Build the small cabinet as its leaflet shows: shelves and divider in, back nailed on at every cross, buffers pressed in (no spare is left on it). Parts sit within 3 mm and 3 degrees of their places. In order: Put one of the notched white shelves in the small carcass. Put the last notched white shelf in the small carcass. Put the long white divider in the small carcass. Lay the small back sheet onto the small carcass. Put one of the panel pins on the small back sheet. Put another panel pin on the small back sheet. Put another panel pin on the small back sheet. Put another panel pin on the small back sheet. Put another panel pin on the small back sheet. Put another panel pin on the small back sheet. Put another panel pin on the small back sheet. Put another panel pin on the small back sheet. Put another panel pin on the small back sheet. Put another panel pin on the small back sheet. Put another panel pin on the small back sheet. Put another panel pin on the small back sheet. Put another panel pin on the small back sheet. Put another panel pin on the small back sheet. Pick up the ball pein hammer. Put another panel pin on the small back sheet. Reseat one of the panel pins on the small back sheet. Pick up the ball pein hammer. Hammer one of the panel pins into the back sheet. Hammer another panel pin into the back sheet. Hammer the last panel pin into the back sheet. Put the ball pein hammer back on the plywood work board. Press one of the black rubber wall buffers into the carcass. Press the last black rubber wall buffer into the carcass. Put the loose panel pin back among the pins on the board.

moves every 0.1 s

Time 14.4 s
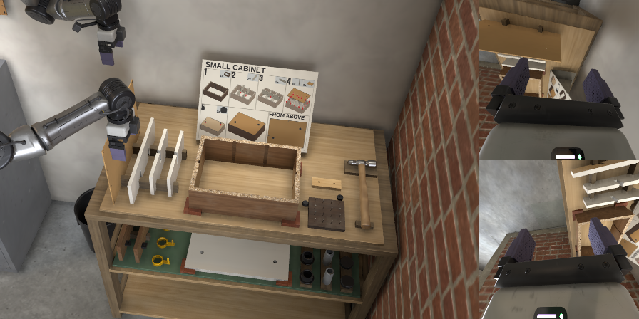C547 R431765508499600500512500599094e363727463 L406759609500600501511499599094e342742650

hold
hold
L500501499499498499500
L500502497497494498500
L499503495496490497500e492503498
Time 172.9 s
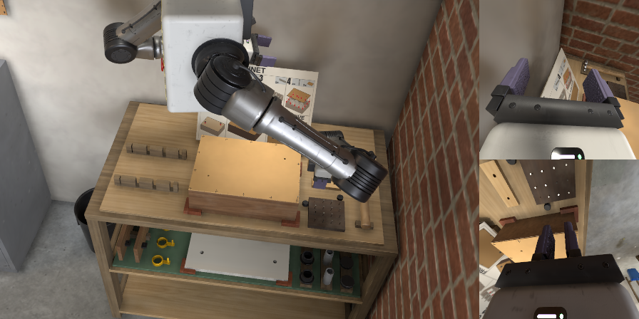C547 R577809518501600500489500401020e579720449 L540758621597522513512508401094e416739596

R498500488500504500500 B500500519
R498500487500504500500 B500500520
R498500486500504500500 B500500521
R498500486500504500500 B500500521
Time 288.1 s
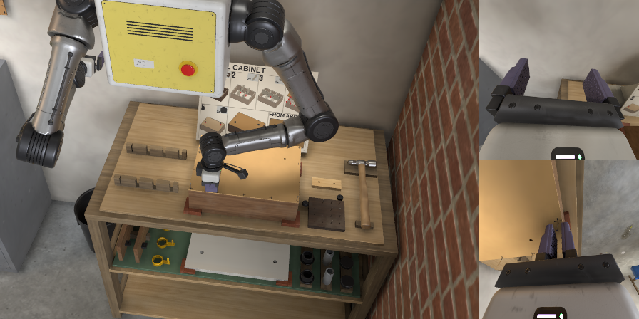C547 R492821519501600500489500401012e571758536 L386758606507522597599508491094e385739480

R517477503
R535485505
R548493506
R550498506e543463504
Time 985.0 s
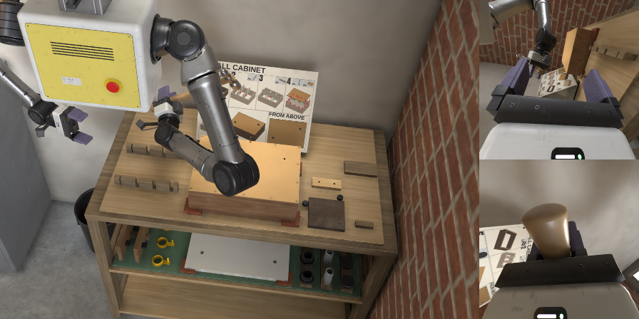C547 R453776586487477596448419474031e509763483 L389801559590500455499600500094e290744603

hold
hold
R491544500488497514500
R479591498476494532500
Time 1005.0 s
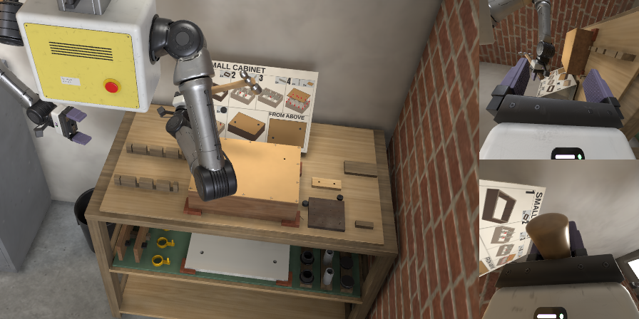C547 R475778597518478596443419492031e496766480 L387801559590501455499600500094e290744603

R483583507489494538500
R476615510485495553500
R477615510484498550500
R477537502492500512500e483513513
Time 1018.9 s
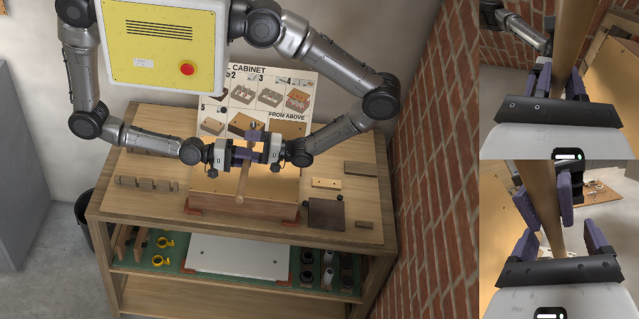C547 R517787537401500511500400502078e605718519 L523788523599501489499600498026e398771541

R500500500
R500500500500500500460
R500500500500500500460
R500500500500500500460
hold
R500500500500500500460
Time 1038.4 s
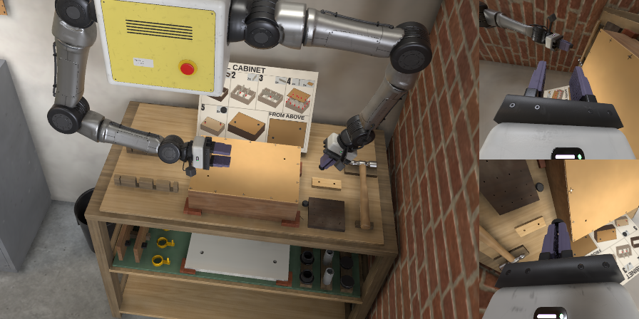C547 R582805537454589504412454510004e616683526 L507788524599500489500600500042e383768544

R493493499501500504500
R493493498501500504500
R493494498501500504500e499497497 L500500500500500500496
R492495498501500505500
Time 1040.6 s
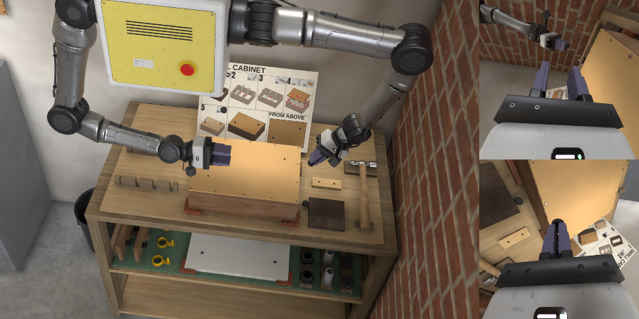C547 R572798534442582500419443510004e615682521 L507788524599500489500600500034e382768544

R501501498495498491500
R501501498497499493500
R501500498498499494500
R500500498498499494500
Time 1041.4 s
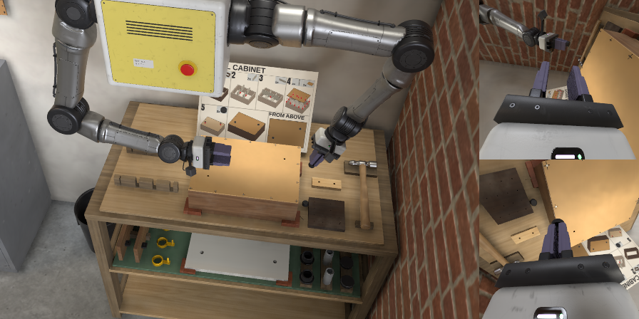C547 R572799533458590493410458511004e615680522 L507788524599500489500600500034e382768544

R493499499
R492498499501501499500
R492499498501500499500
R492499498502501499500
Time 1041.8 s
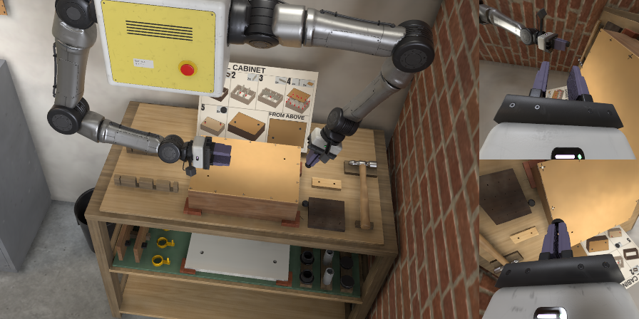C547 R570798532459591495409460511004e615680522 L507788524599500489500600500034e382768544

R492499499503501501500
R492498500505502503500
R491498499506502504500
R492498499506503504500e501501506 Le500501500
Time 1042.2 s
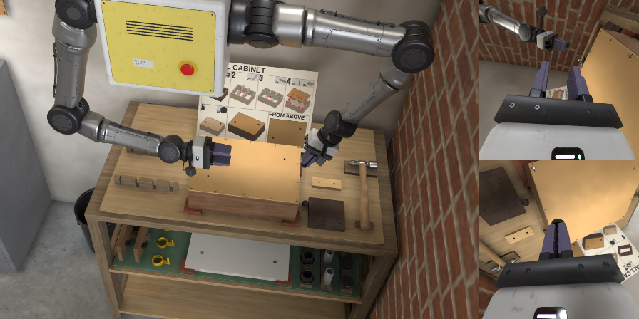C547 R566797532457590502410457510004e615680522 L507788524599500489500600500034e382768544

R494499500504502503500e501501509 Le500501500
R494499500503501503500e501502509 Le500501500
R491499499502501504500e501503508 Le500501500
R490498498502501505500
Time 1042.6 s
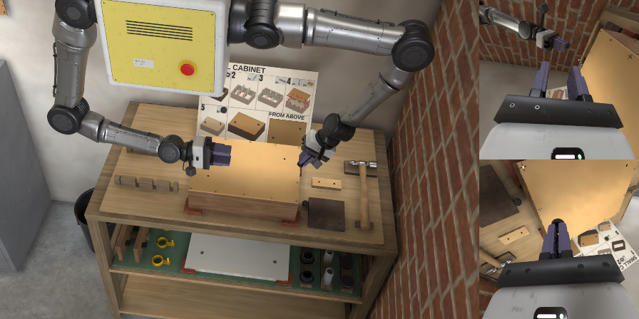C547 R564797532454588507412453510004e616681524 L507788524599500489500600500034e382768544

R491498499502501505500 Le500500498
R491498500502501506500
R485498498503501508500
R480494497504502511500
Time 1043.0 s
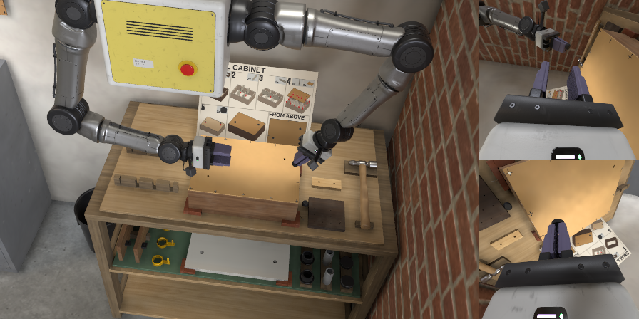C547 R559796531448585510416447510004e616682525 L507788524599500489500600500034e382768543

R477495498505503513500
R477495497505503514500
R477494497504502515500
R477494497504502516500
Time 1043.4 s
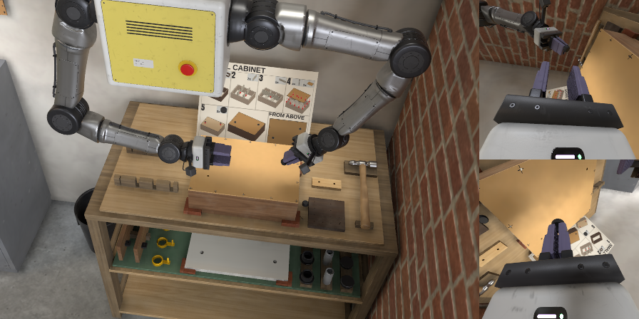C547 R550794530434573518427432509004e615687525 L507788524599500489500600500034e382768543

R476494497503502516500
R476494496502501517500e497518495
R474493495502500518500
R472494493501499518500
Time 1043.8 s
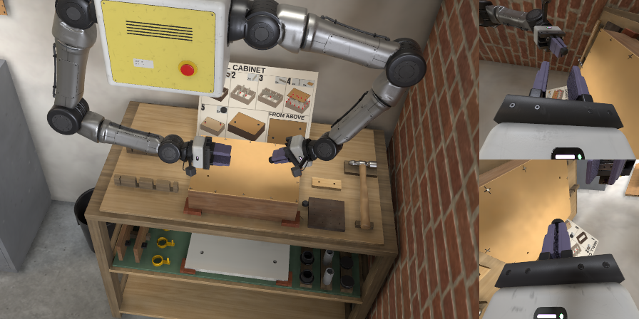C547 R539791529418552522448415506004e614695523 L507788524599500489500600500034e382769543

R471494494501498518500
R471494495501497518500
R472494494501496518500
R472495493501496518500
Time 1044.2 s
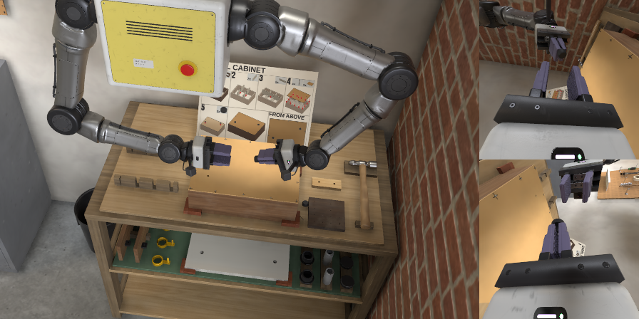C547 R529789527407532520468405504004e611705523 L507788524599500489500600500034e382769543

R473495493501495518500
R473495494501494517500
R475497497501495514500
R478499499501496510500
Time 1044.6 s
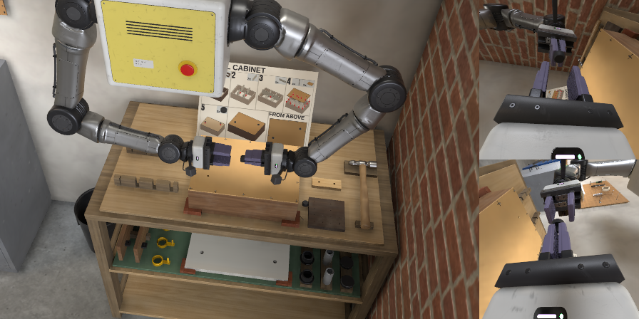C547 R517787524401506513494400500004e607716523 L507788524599500489499600500034e382769543

R483500500500498506500
R489500501500499503500
R495500501
hold
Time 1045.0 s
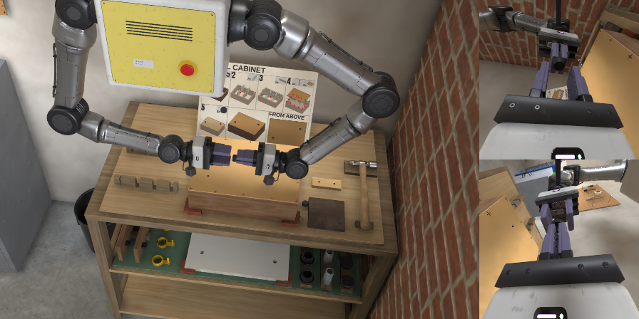C547 R511787524401500511500400500004e605721524 L507788524599500489499600500034e382769543

hold
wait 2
R497500501
R493501502
R491501503
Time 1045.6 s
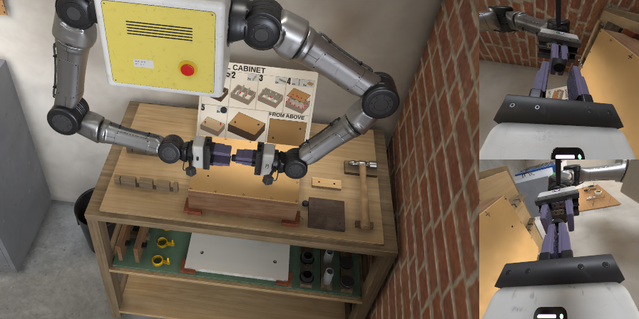C547 R510787525401500511500400500004e605722524 L507788524599500489500600500034e382769543

R492500503
R494500502
R495500501
hold
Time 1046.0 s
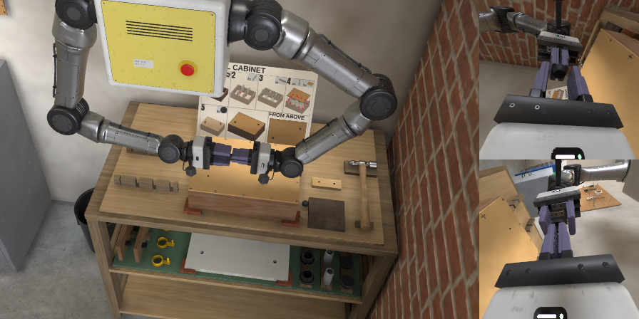C547 R508787526401500511500400500004e604723524 L507788524599500489500600500034e382769543

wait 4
L500500500500500500466
hold
hold
hold
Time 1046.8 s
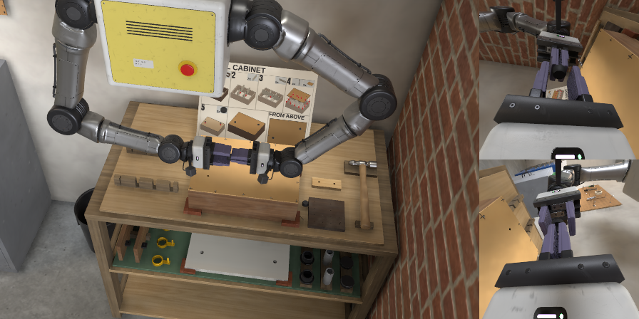C547 R507787526401500511500400500004e604723524 L507788524599500489500600500029e382769543

hold
hold
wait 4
R500500500500500500514
R500500500500500500512
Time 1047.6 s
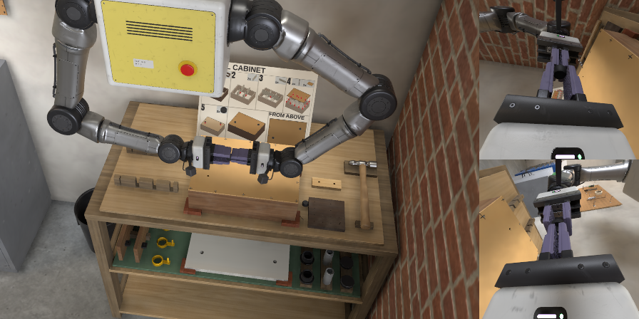C547 R507787526401500511500400500004e604723524 L507788524599500489500600500020e382769543

hold
hold
hold
hold
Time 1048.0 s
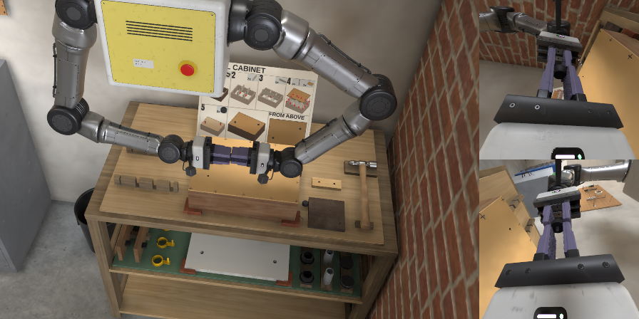C547 R507787526401500511500400500016e604723524 L507788524599500489499600500020e382769543

hold
hold
R510500499
R521500498501500500500
R526501498505498498500
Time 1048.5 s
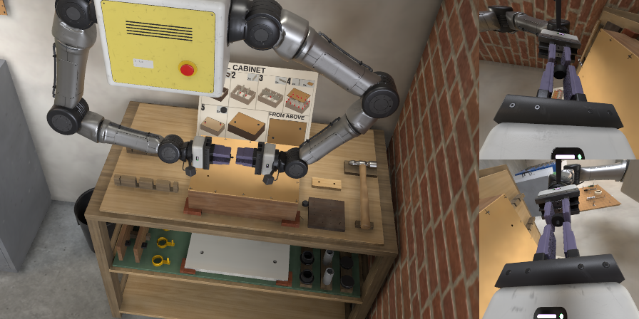C547 R513787525401500511499400499016e605721524 L507788524599500489500600500020e382769543

R524502499509496496500 L500500500500500501500
R521503500513495494500 L494501502500500502500
R518503501514495493503 L489502504500500504500
R516503501515495493500 L489505504501500509500
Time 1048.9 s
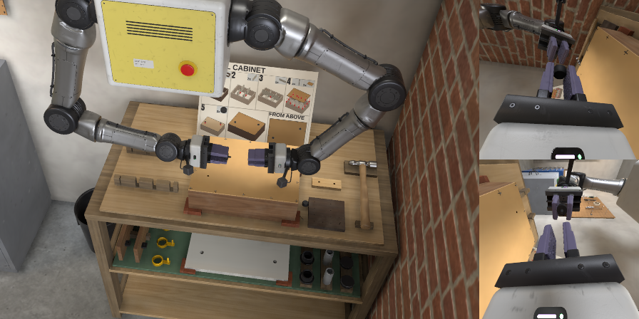C547 R521788525400508505491402481016e608715525 L504789525599505489495600500020e380768543

R516503501515494493507 L493508504501500514500
R517503500515494492500 L496509504502500517500
R518503501515494492510 L496509505502500518500
R517502501515494493500 L496510505502500518500
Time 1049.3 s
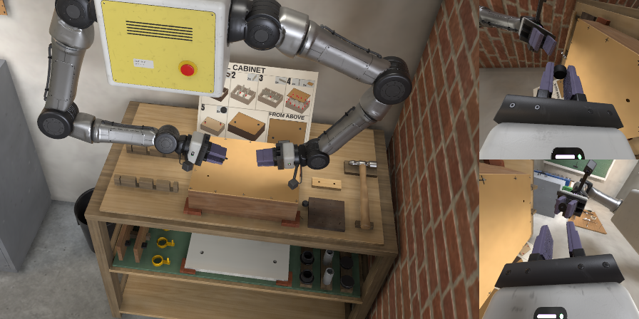C547 R528789525402518499484410460027e610709525 L502793527595528489472596503020e377766536

R517503501515494493504 L495510505502500518500
R517503501515495493500 L496509505502500518500
R518503502515495492503 L495509505502499518500
R518503502515494492500 L495510504502499518500
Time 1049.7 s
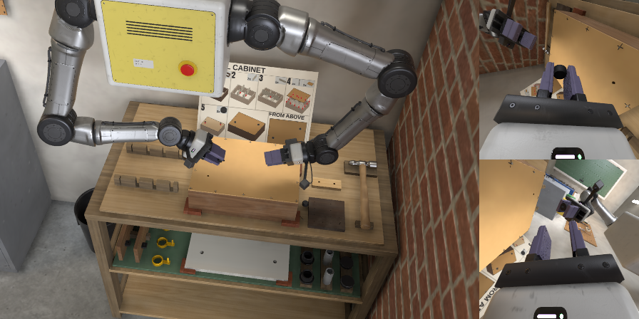C547 R535791526405529496478423440034e612704525 L499797529585552490449586505020e379765528

R518503502515494493500 L495509504502500518500
R519505502515494493500 L495509505502500518500
R521507502515494492500 L494509505501500518500
R523510502515494492500 L494509504501500518500
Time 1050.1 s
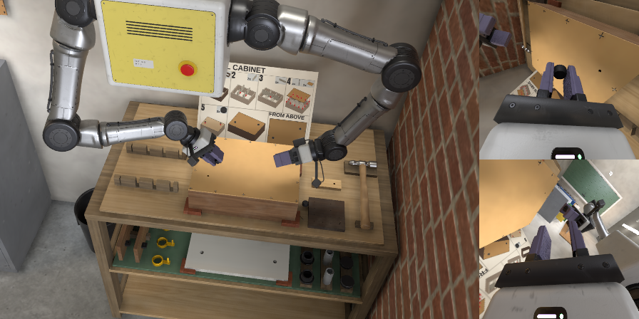C547 R543793526409541496477440423034e613699525 L497800531569571492429570507020e384765522

R525512502515495493500 L494509505502500518500
R527512502515495493500 L494508505502500518500
R527512502515494493500 L494508505502500518500
R527512504515494492500 L494509505502500518500
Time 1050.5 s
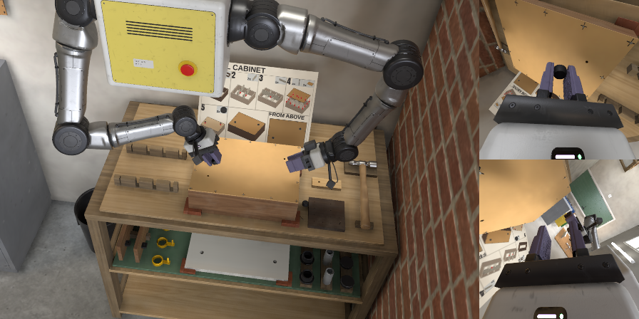C547 R554798527414550498479460411034e614696525 L494804533549587494414550509020e391766520

R526513503515495492500 L493510505502500518500
R526513503515495492500 L493510504502500518500
R526513503515494492500 L493511504502500518500
R527513504516494492500 L493511505502500518500
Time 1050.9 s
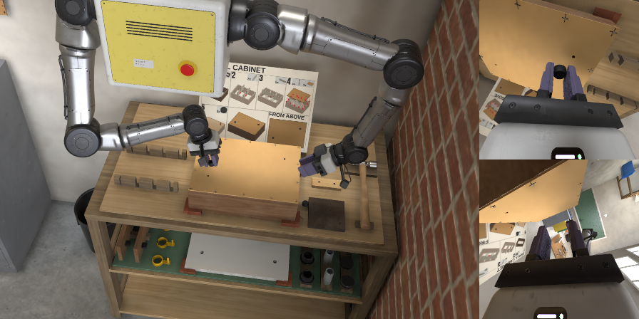C547 R563802528419558503482480404034e614695525 L492807535529596497405529510020e399767518

R526514503515494492500 L493511505502500518500
R523520503512495491500 L493511504502500518500
R518527503508497489500 L493511504501500517500
R513537501503498486500 L495513503501500512500
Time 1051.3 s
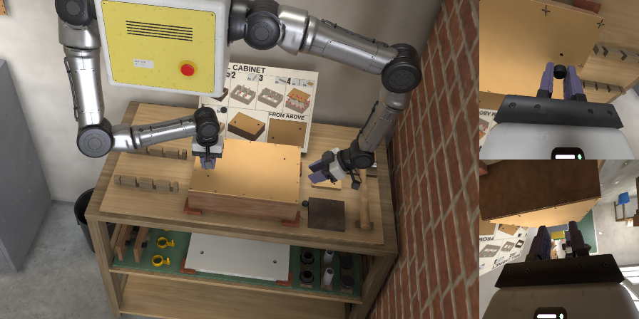C547 R574812529428569508488500401034e613699524 L489812537502600499401502511020e407767519

R509545500500499484500 L497514501
R507549500498500483500e491531503 L498510499500500502500
R506547500498501483500
R504537501499500486500
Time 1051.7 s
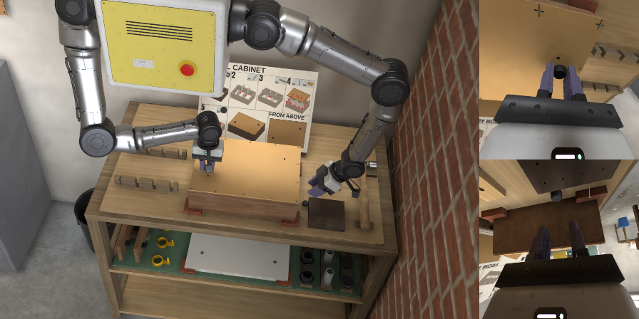C547 R576832529446584507488500401034e610711524 L488816537499600500401499511020e409767519

R500526500499500491500
R499513500
R499505500
R501500500500500499500
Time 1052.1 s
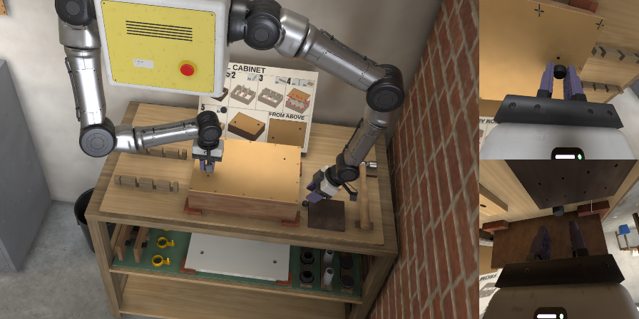C547 R576837529450587506488500401034e608716525 L488816537499600500401499511020e409767519

hold
hold
hold
L501503499
L502506498
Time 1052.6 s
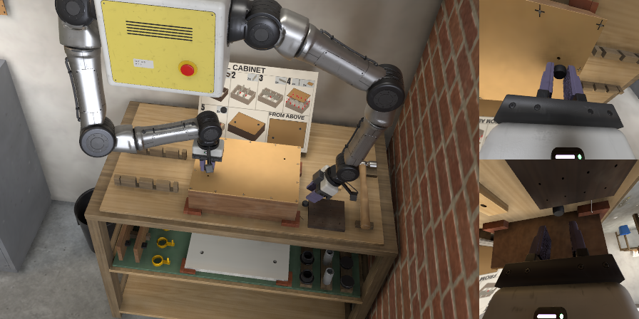C547 R576836529451587506488500401034e608716525 L488816537499600500401499511020e409767519

L502508498e500501504
L501508498
L500507499
L500505500
